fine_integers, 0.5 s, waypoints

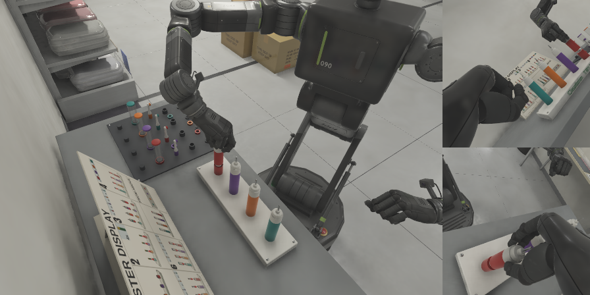R 440 -186 144, -2 1 -100, -31 95 2, 22, tips 15 27 124, 24 63 126, 6 65 125, -10 43 56, -22 42 51. L 388 249 117, 55 -57 -61, -25 58 -77, 0, tips 35 -65 102, 21 -42 64, 6 -40 64, -10 -38 59, -22 -37 55. Base. Camera 916 159 741, -57 -40 -72, -59 80 2
44007,-18645,14434,4938,-30838,-220,2207,1512,2697,12433,2409,6349,12584,627,6461,12506,-973,4282,5603,-2178,4180,5070,38766,24944,11735,-6602,24009,-10795,0,3476,-6511,10222,2074,-4217,6373,576,-3981,6421,-995,-3768,5879,-2215,-3741,5485,0,0,0

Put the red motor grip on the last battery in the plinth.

43986,-18641,13724,4939,-30839,-220,714,1612,4397,11934,2224,5342,12281,613,5784,12236,-994,4224,5582,-2142,4182,5061,38761,24928,11739,-6597,24009,-10786,0,3475,-6486,10138,2076,-4214,6368,576,-3982,6408,-999,-3771,5872,-2174,-3715,5490,-9,-4,-4
